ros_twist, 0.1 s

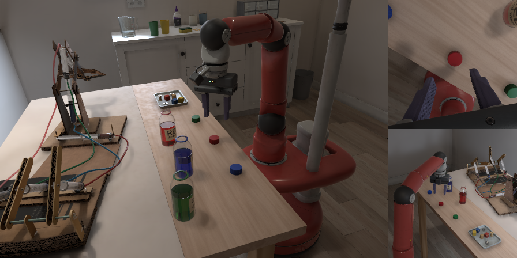R 403 239 95, -1 0 -100, 74 -68 0, 51. Camera 657 916 443, -23 -85 -48, -96 29 -5

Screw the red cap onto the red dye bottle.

twist: {linear: {x: 0.012, y: 0.002, z: -0.112}, angular: {x: 0.01, y: -0.03, z: 0.47}}
gripper: {position: 0.051}
